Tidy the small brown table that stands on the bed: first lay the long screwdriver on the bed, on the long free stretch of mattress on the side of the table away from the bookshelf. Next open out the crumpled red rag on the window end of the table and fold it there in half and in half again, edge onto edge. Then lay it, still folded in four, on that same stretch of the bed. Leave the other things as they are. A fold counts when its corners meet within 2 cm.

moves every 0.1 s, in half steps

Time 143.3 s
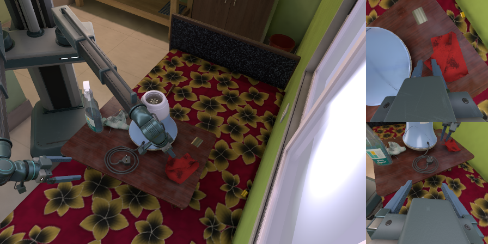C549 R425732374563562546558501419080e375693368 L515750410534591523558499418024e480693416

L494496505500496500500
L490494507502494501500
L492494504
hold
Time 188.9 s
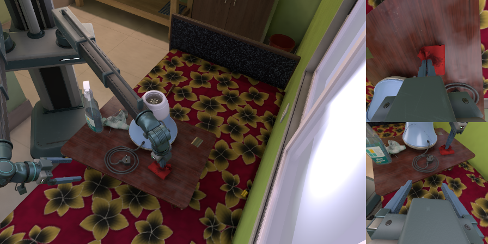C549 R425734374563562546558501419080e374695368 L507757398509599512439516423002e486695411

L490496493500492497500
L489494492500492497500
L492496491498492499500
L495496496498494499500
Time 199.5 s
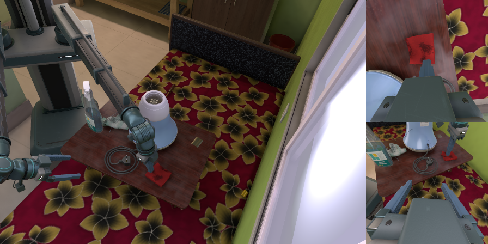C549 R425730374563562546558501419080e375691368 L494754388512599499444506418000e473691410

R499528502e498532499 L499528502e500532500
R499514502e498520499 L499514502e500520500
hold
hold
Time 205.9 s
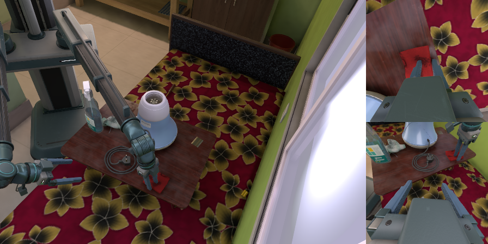C549 R425736374563562546558501419080e374696368 L497758374516598491441502419028e474696402

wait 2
L499496502
R499500502 L499500502
R499504502 L499504502
hold
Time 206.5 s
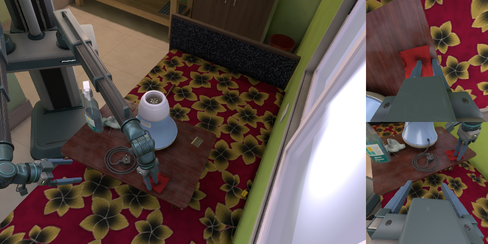C549 R425737374563562546558501419080e375697368 L497759374516598491441502419028e474697402

hold
hold
hold
R497496500 L499496502
hold
R499496502
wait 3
L500496500
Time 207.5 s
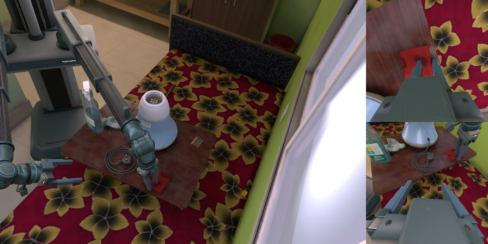C549 R425737374563562546558501419080e375697368 L497760374516598491441502419028e474697402

R499496502
L499498502
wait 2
R498496499
R498498499
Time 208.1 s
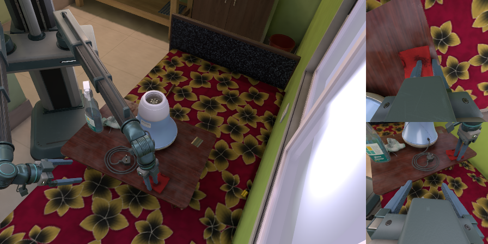C549 R425737374563562546558500419080e375698368 L497760374516598491441502419028e475698402

R499498502 L499498502
hold
hold
hold
L499498502500500500472
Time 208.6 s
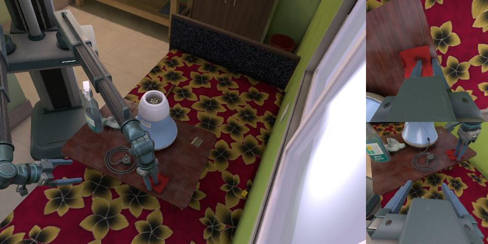C549 R425737374563562546558500419080e375698368 L497760374517598491441503419028e474698402

hold
L499498502499500502500
hold
hold
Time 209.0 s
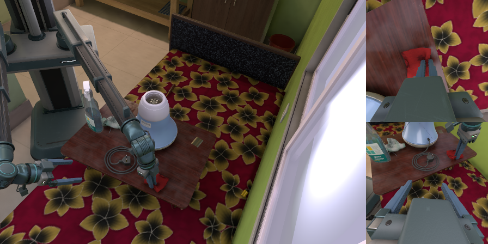C549 R425737374563562546558500419080e375698368 L497760375517598491441503420007e474698402

hold
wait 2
R500496500 L500496497
R500488500e500490500 L500488497e501490498
R500474500e500478500 L498476499e500478500
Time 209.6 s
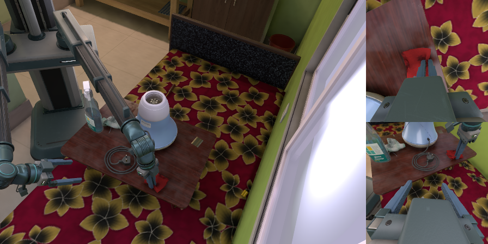C549 R425737373563562546558501419080e375697368 L497759374516598491441502420006e474697402

R499460502e500466500 L499460502e500466500
R498446503e497458500 L499446502e499458502
R498438503e495456496 L499436502e496456502
R499440502e497456498 L499438502e496456502
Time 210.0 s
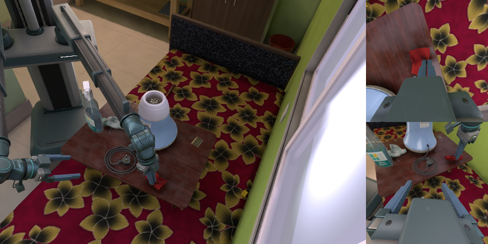C549 R425728374564561546558501419080e374689368 L497751374517598490441502419002e474689402

R499442502e498456499 L499438502e498456499
R499442502e498456499 L499438502e498456499
R499444502e498456499 L499438502e500456497
R499446502e498456499 L497438500e500456497
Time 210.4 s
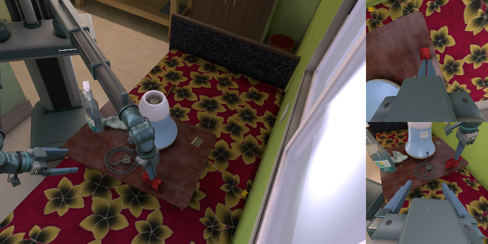C549 R425717374564561547558501419080e374679367 L497741374517598490441502419002e474679402

R499446502e500456500 L497438500e500456497
R499444502e498456499 L499438502e500456497
R499444502e498456499 L499438502e501456498
R499446502e498456499 L499438502e501456498
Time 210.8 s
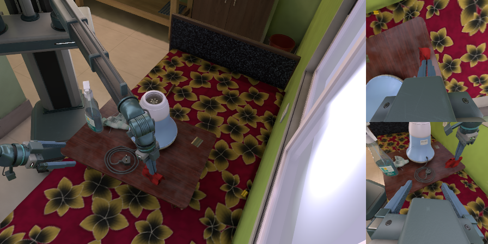C549 R425707374564561547558501419080e374669368 L497731374517598490441502420002e474669402

R499450502e500456500 L499444502e502456497
R499462502e503460502 L499456502e506460495
R499476502e502478501 L499472502e504478495
hold
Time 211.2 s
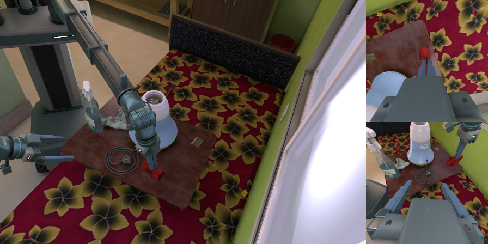C549 R425700374563562546558500419080e375661368 L497723374516598491441502420002e474661402

hold
hold
hold
L484496521502506501500
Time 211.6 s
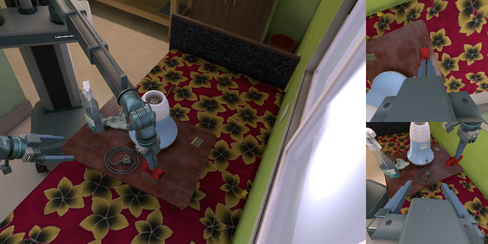C549 R425700374563562546558501419080e375661368 L497723374516598491441502420002e474661402

L469496541503514502500
L451496565505520504500
L436498582506524505500
L431498588508528506500
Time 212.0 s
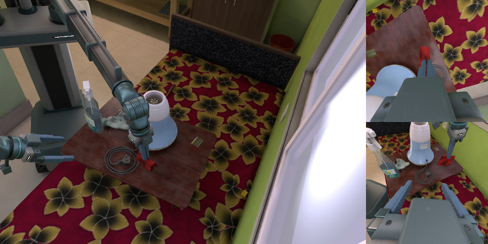C549 R425700374563562546558501419080e375661368 L487723387512599492430503429002e467661414

L430498590507528508500
L430498590507528508500
L431498591507528508500
L436496587505528506500
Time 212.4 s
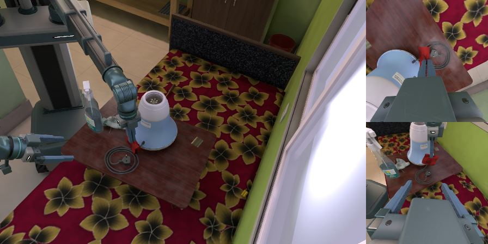C549 R425700374563562546558501419080e375661368 L472724406506600495416502445002e456661431

L445496586506530505500
L452496587505532504500
L458496586503532502500
L463496585503532502500
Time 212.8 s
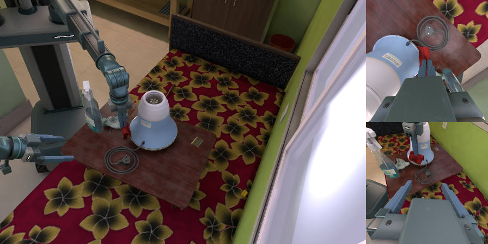C549 R425700374563562546558501419080e375661368 L461724425502600497406501466002e447661448

L464496583504532501500
L469496584504532501500
L475496586502530501500
L490496590502524501500
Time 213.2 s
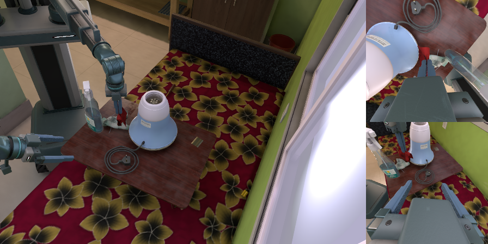C549 R425700373563562546558501419080e375661368 L455724443501600499401500490002e440661465

L504496594501520498500
L517496593500516497500
L524496594498512496500
L527496593499512494500
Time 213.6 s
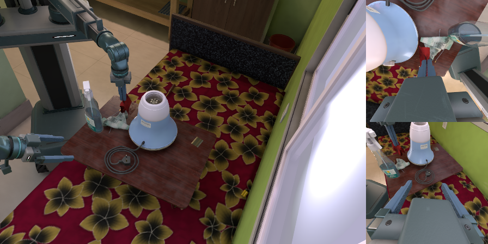C549 R425700374563562546558501419080e375661368 L457724463502600498400502502002e440661484

L532496594499512494500
L543496585499510492500
L559496575500508487500
L577494561499504482500
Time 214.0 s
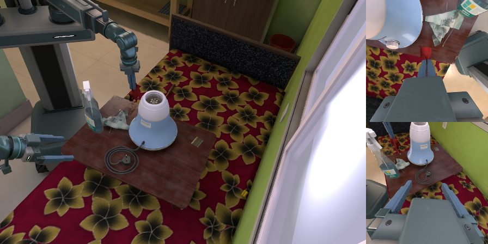C549 R425700374563562546558501419080e375661368 L467723482508600497401508510002e444661501

L591492552498502479500
L598488549497502478500
L599486548495502476500
L599484548497502475500
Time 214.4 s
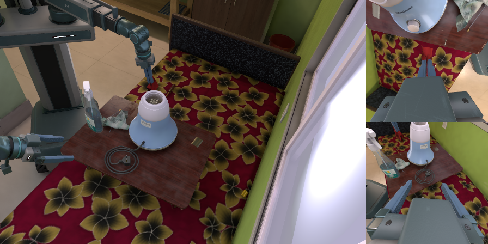C549 R425700374563562546558501419080e375661368 L488722493523597494403523511002e453661511

L599480548499502474500
L598478546497502475500
L598476546497502475500
L598474546498500473500
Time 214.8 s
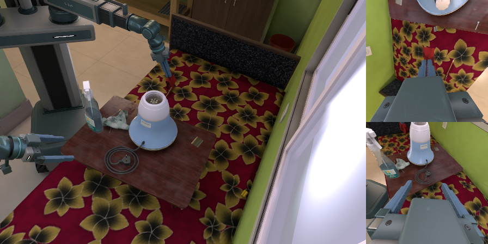C549 R425700374563562546558501419080e375661368 L510718503540591492409540512002e462661520

L598470546498500473500
L596468545496502472500
L596464545496502472500
L593462546496500472500
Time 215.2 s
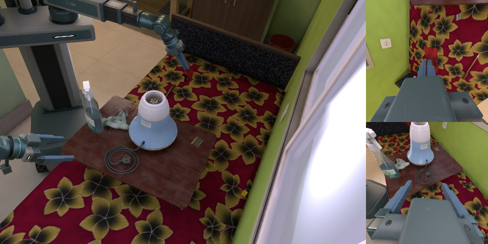C549 R425700374563562546558501419080e375661368 L531712513556582489419557512002e473661529

L592458544496500472500
L590454543497502470500
L590450543496502469500
L589444542497500468500
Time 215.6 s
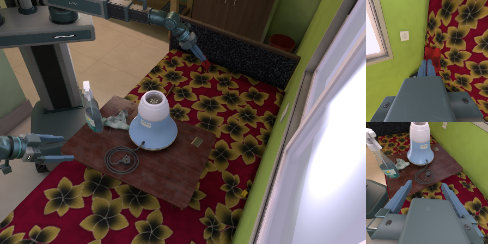C549 R425700374563562546558501419080e375661368 L552704523572568487433573511002e482661538

L583442540497500468500
L564448531496500472500
L543460523497500480500
L522474514498500489500
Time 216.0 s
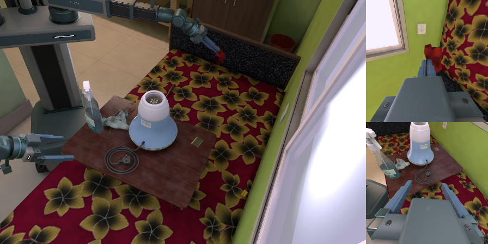C549 R425700374563562546558501419080e375661368 L567694530584553486448585509002e490661544

hold
hold
hold
hold
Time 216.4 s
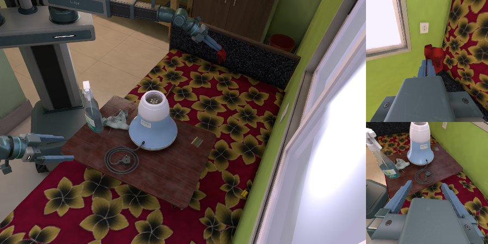C549 R425700374563562546558501419080e375661368 L568693530585551485450586509002e490661544

hold
L494494501
L494494501498500499500
hold
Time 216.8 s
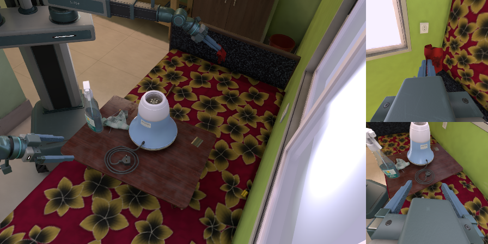C549 R425700374563562546558501419080e375661368 L567693530585551485450586509002e489661544

hold
L499496502501500498500
hold
R497500500 L497500500
